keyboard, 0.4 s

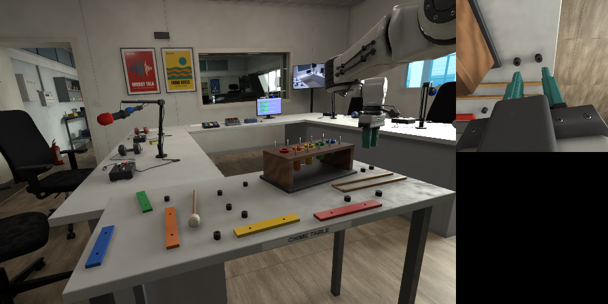R 567 232 882, 0 100 -1, 90 0 44, 32. Base. Camera 340, -2 25 97, 100 6 0

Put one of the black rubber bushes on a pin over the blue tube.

> d13 f45 s1
